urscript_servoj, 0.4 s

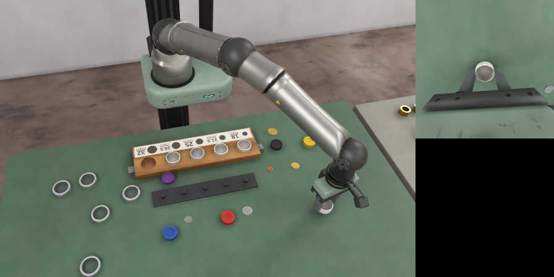R joints -21 64 19 50 -19 69 23, 658 337 42, 0 0 -100, 24 -97 0, 44. Torso joints 555. Base. Camera 1066 -98 919, -62 14 -77, 22 98 0
servoj([-0.3617, 1.1137, 0.3397, 0.8644, -0.3236, 1.2002, 0.3932])
rq_move(153)
set_torso([0.555])
set_base([0.000, 0.000, 0.0000])

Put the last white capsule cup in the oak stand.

servoj([-0.2555, 0.8842, 0.3390, 1.2033, -0.2856, 1.0968, 0.4310])
rq_move(176)
